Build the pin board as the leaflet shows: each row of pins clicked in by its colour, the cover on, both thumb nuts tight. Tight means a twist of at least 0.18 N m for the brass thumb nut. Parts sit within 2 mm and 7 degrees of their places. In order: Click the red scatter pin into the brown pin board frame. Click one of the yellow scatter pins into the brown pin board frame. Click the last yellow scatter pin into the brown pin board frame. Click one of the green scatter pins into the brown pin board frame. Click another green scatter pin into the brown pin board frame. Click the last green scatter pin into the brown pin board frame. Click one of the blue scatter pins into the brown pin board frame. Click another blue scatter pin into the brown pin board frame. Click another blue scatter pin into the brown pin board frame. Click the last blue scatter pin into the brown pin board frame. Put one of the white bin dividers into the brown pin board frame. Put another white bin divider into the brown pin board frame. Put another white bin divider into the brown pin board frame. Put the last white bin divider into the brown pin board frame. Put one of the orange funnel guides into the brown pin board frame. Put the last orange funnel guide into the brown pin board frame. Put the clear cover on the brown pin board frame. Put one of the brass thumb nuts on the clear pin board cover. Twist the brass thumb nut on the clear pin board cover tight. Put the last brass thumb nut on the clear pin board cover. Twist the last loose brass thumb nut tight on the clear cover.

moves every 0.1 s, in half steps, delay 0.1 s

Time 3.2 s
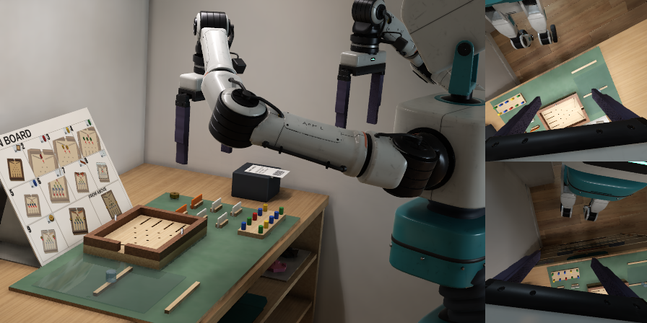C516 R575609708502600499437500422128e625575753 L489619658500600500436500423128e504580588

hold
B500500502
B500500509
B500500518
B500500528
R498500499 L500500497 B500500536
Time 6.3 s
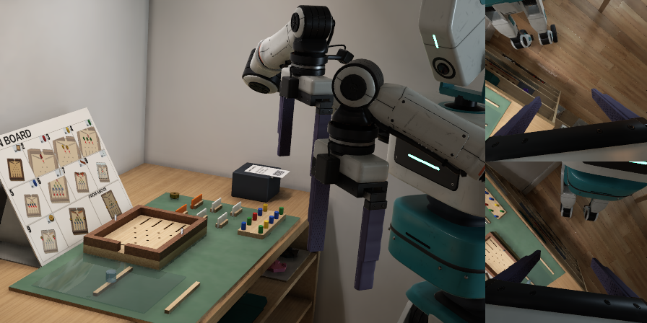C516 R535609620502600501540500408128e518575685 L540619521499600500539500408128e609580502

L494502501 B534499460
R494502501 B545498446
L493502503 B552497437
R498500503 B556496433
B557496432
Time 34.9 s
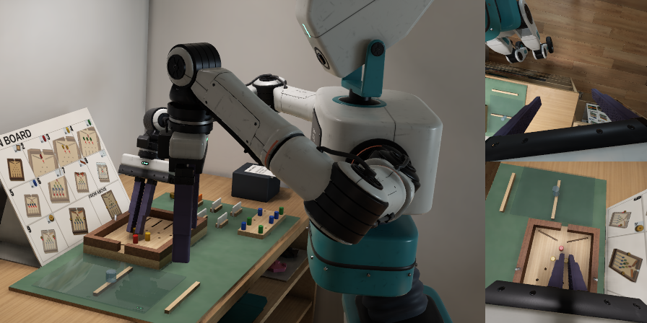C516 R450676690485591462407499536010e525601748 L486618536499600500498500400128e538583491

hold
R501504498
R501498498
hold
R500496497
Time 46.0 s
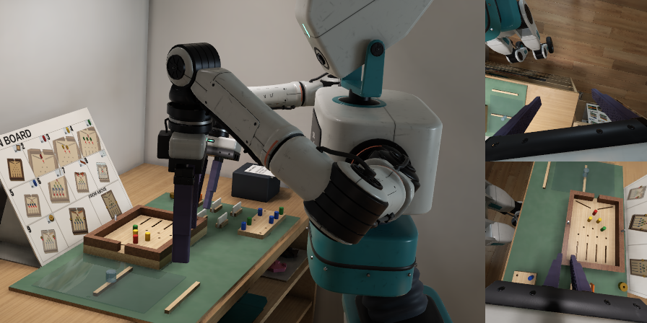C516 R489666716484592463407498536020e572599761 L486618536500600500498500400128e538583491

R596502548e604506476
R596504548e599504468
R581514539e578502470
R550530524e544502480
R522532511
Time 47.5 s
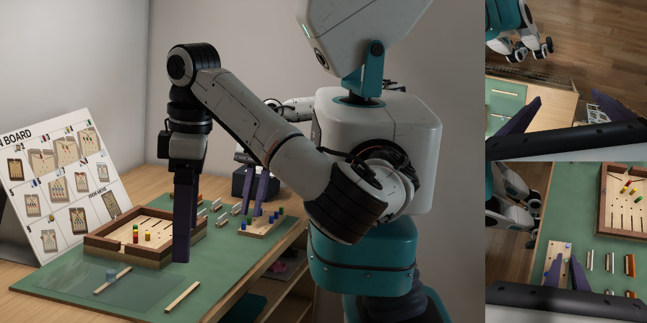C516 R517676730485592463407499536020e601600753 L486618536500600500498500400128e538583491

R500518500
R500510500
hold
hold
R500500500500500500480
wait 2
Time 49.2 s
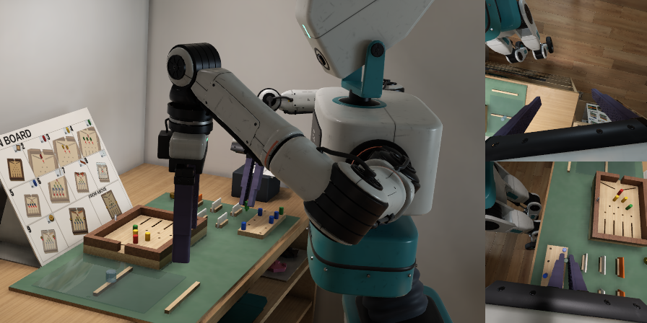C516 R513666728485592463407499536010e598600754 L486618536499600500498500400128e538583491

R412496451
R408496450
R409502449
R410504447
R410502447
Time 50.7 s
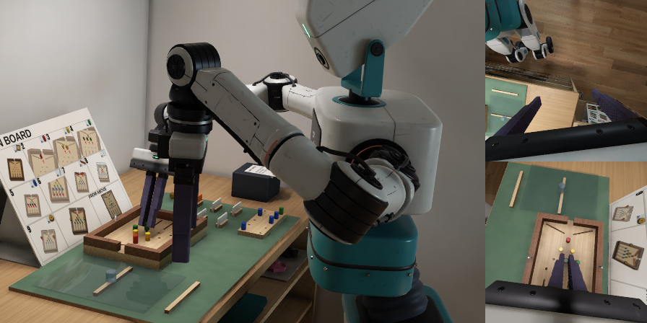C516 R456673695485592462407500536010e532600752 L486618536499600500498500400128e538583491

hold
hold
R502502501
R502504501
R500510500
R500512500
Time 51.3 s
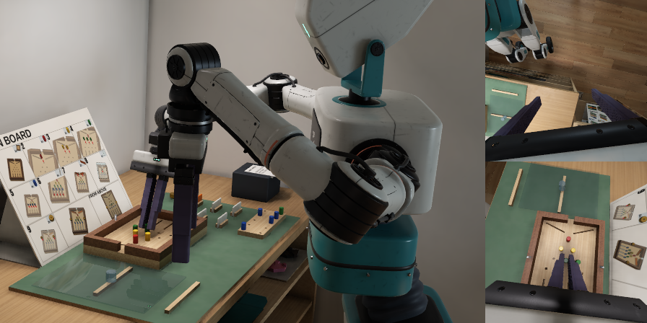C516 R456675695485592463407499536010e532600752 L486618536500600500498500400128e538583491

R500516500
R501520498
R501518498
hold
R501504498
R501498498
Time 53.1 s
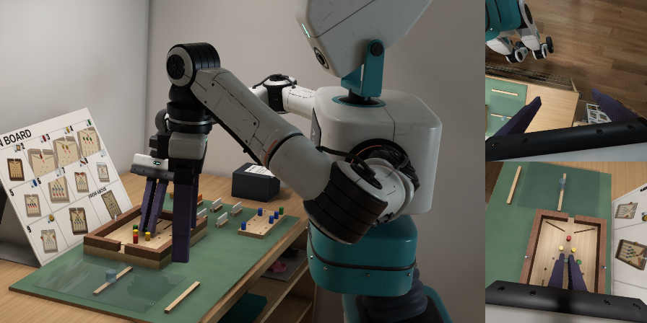C516 R456676695485591462407499536018e532601752 L485618536500600500498500400128e538583491

hold
R503488502
R506460502
R525448516
R558460539
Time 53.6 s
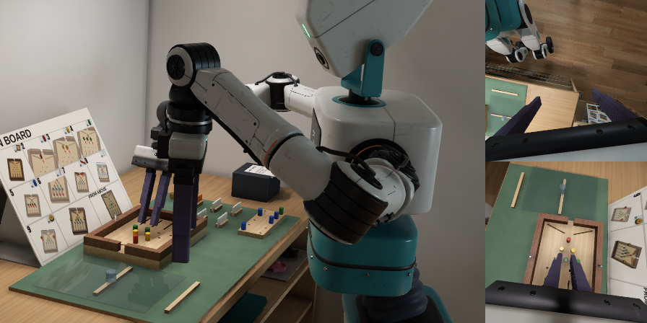C516 R457670695484591462407499536020e534599753 L485618536500600500498500400128e538583491

R582478557
R592492564
R594500565
R594500565
R592500567
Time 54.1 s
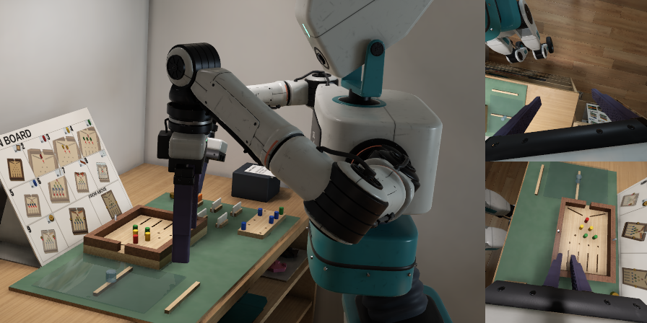C516 R480666712484591462407498536020e558599760 L486618536500600500498500400128e538583491

R592502567
R592502564e601508487 Le500500500
R591502566e596508480
R592504567e589510473
R594504565
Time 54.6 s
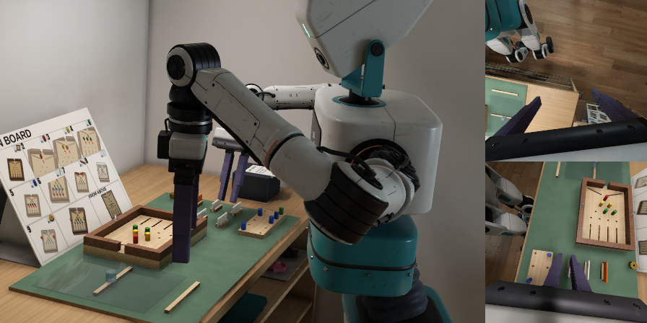C516 R505666730484591462407498536020e588600758 L486618536500600500498500400128e538583491

R594502565
R596500569
R592502567e557502465
R588506563e548502468
R570514550e532502476
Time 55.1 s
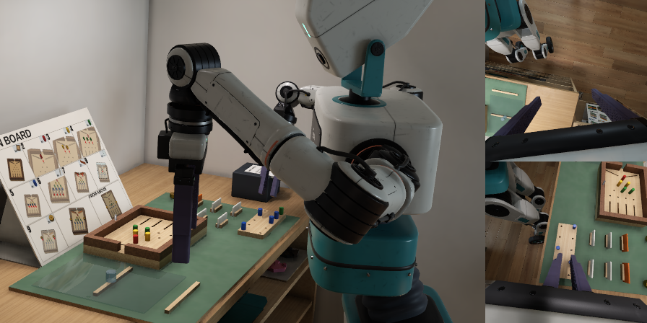C516 R530666748484591462407499536020e610600748 L486619536500600500498500400128e538583491

R541528532e517502487
R517532515e501504498
R505520504
R500508500501500498500
hold
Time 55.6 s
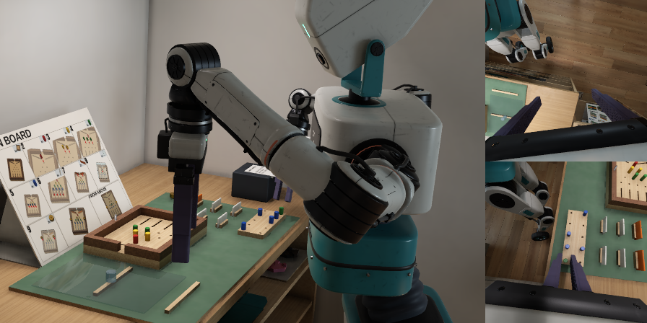C516 R538672754485591462407499536020e615601744 L486618536500600500498500400128e538583491

hold
hold
R502512501
R502524501
R500530500
R497528500
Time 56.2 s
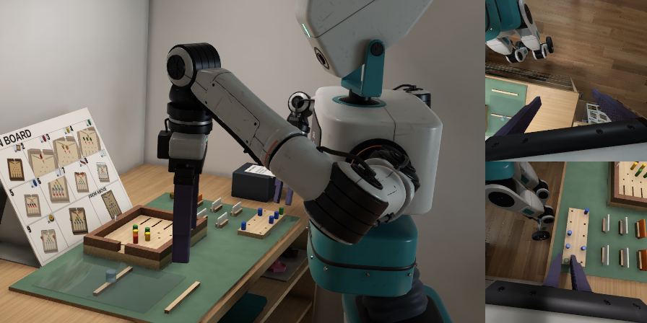C516 R539675754485591462407500536020e615601745 L486618536500600500498500400128e538583491

R500518500
R500510500
hold
hold
R500500500500500500480
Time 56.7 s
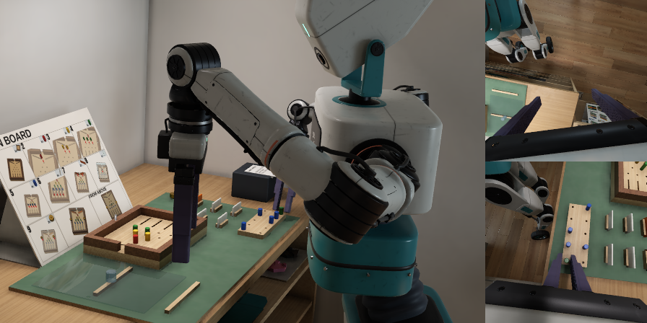C516 R539679754485591462407499536020e614602745 L486618536500600500498500400128e538583491

hold
hold
hold
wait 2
R502496501
R502474501
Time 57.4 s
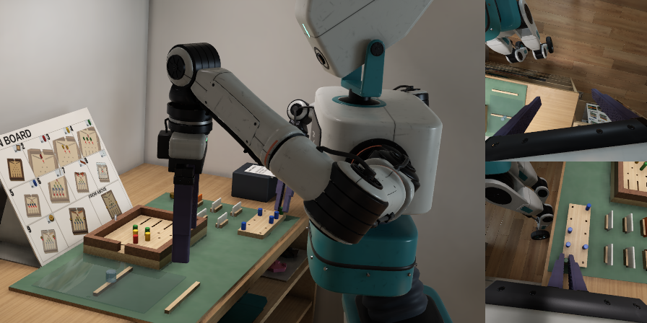C516 R538679754485591462407499536010e614602745 L486618536500600500498500400128e538583491

R497450498e505498496
R480434483e499498502
R459434468
R439458451
R425484436
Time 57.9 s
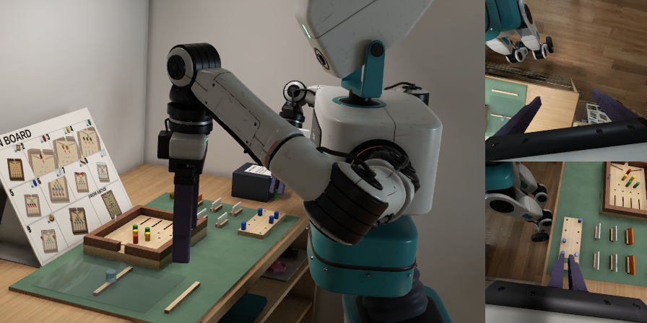C516 R533665749485592463407499536010e613601746 L486618536500600500498500400128e538583491

R419498431
R418500433e439502533
R417500430e432506532
R417500430
R418500433
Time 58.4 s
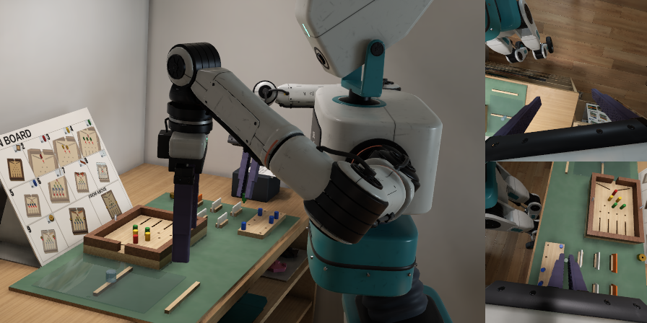C516 R511664731486592462406500535010e597600755 L486618536499600500498500400128e538583491

R416500435
R419498434
R421498435
R418498436
R415498433
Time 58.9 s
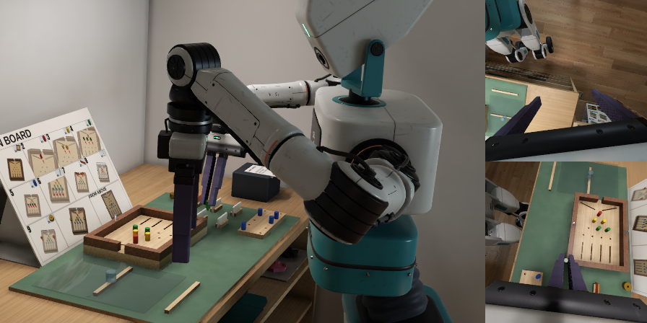C516 R488664712486592462406500535010e572599761 L486618536499600500498500400128e538583491

R416496432
R418500433
R426516439e411498480
R439532451e426500479
R466540473
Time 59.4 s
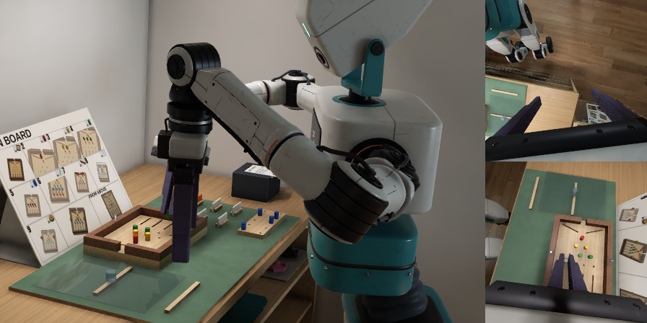C516 R467666694486592462406500535010e543598757 L485618536499600500498500400128e538583491

R489542492
R502530501
R500514503
hold
R500502500
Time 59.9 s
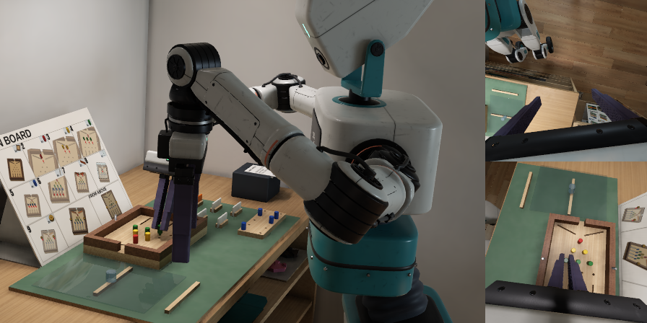C516 R464674692485591462407499536010e538600755 L486618536500600500498500400128e538583491

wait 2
R500502500
R500506500
R500510500
R500514500
R501518498
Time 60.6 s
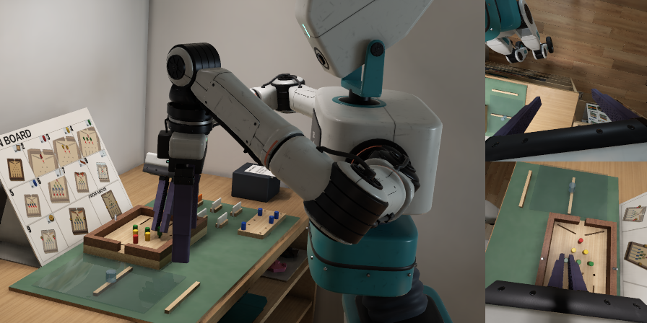C516 R464675692485591462407499536010e537601755 L486618536500600500498500400128e538583491

R501522498
R501520498
hold
R500506500
R502500501
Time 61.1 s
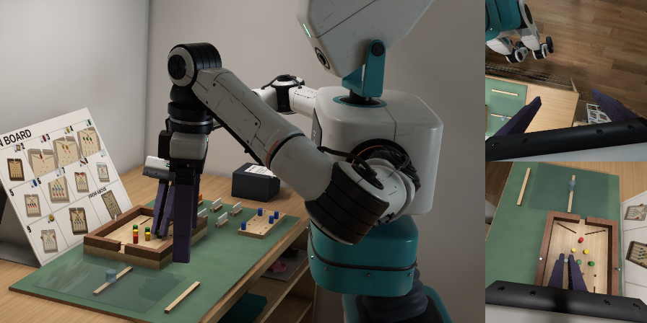C516 R464677692485591462407499536010e537601755 L486618536499600500498500400128e538583491

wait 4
R500498500
R500496500
hold
hold
R500496500500500500514
R500496500500500500510
hold
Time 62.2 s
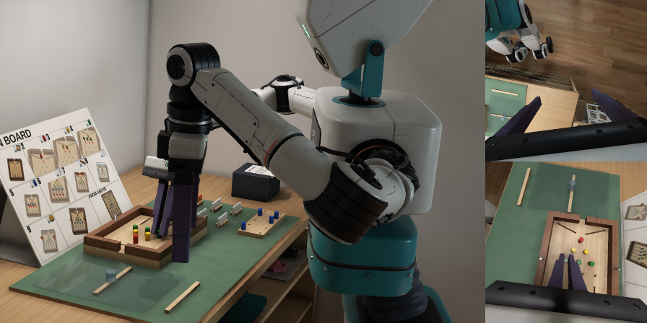C516 R464677692485591462407500536010e537601754 L485618536500600500498500400128e538583491

hold
hold
hold
R502488501
R502464501
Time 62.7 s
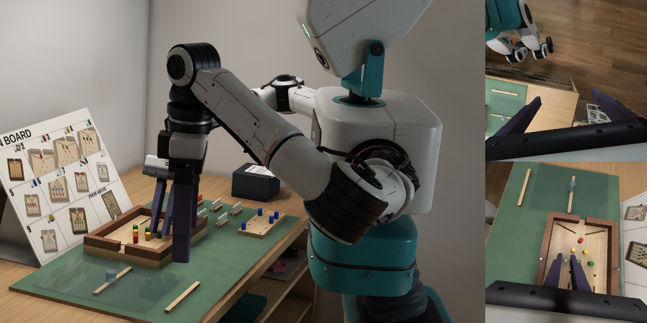C516 R464676692485591462407500536020e537601755 L485618536500600500498500400128e538583491

R520452510
R552460528
R577476543
R588488549
R591498551
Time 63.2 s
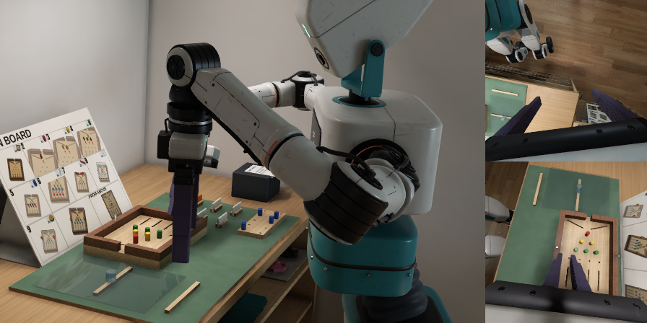C516 R476666699484591462407499536020e549599759 L486618536500600500498500400128e538583491

R592502554
R593502555
R595502554e614504489 Le500500500
R593504552
R588506549
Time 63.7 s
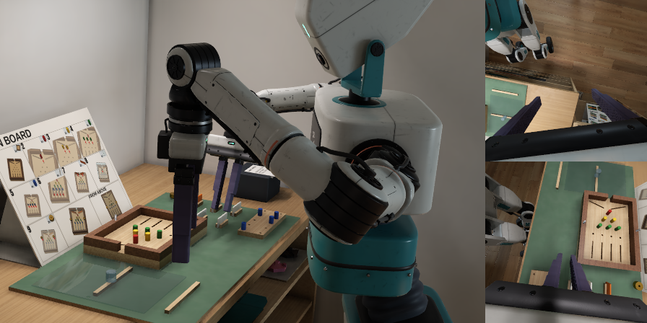C516 R501667714484591462407499536020e581599760 L486618536500600500498500400128e538583491

R568516539
R539528521
R516530509
R505518504
R500508503
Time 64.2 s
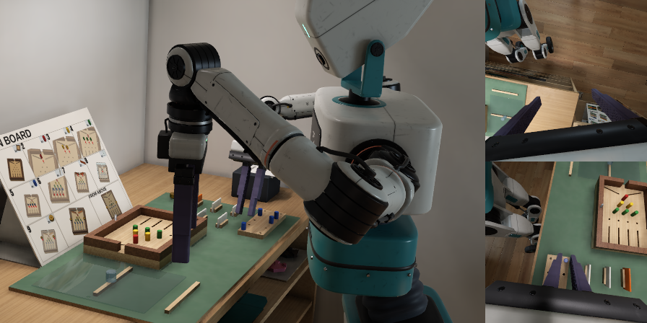C516 R514672721485591462407499536020e598598755 L485618536500600500498500400128e538583491

hold
hold
hold
R501512498
R501524498
R500528500e495504504
